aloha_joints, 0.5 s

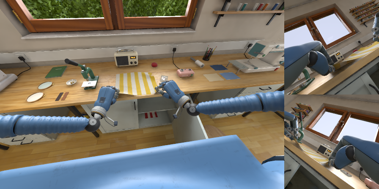R joints 71 64 62 117 -70 51 -41, 662 -227 862, 73 37 -57, 51 26 82, 0, tips 26 64 198, 32 84 201, 11 72 101, -19 69 90. L joints 66 47 67 120 -50 69 -63, 668 112 864, 78 -25 -58, -55 18 -82, 0, tips 25 -62 198, 30 -84 201, 11 -72 102, -18 -69 90. Torso joints 250. Head -8 46. Camera 98 -12 1414, 68 -10 -72, -14 -99 0
[1.152, 0.827, 1.172, 2.093, -0.865, 1.213, -1.101, 0.00, 0.025, -0.062, 0.198, 0.030, -0.084, 0.201, 0.011, -0.072, 0.102, -0.018, -0.069, 0.090, 1.239, 1.113, 1.084, 2.034, -1.219, 0.896, -0.719, 0.00, 0.026, 0.064, 0.198, 0.032, 0.084, 0.201, 0.011, 0.072, 0.101, -0.019, 0.069, 0.090, 0.250, -0.139, 0.804]

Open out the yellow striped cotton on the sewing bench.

[1.150, 0.826, 1.171, 2.092, -0.868, 1.215, -1.100, 0.00, 0.030, -0.094, 0.185, 0.037, -0.049, 0.185, 0.011, -0.071, 0.102, -0.018, -0.069, 0.090, 1.233, 1.121, 1.077, 2.052, -1.222, 0.908, -0.730, 0.00, 0.031, 0.097, 0.185, 0.036, 0.050, 0.186, 0.011, 0.072, 0.101, -0.019, 0.069, 0.090, 0.250, -0.140, 0.804]
